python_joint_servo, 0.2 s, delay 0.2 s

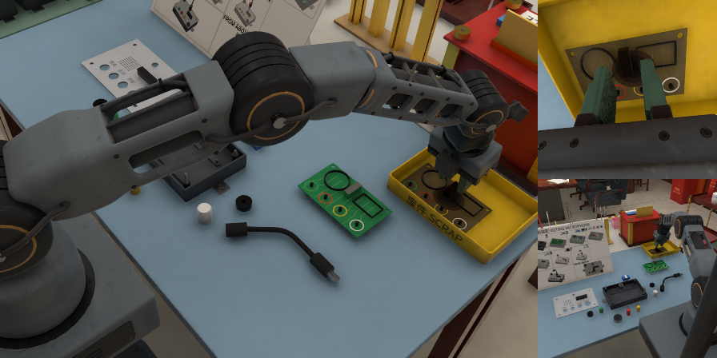R joints 19 68 47 6 51 -23, 697 -198 58, 25 1 -97, 1 -100 -1, 28. Torso joints 505. Base. Camera 10 -482 787, 45 48 -75, 76 -65 4
arm.servo_j([0.326, 1.189, 0.828, 0.111, 0.891, -0.393])
arm.gripper.move(0.028)
torso.move(0.505)
base.move(0.000, 0.000, 0.000)

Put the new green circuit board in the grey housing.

arm.servo_j([0.273, 0.942, 1.222, 0.060, 0.839, -0.317])
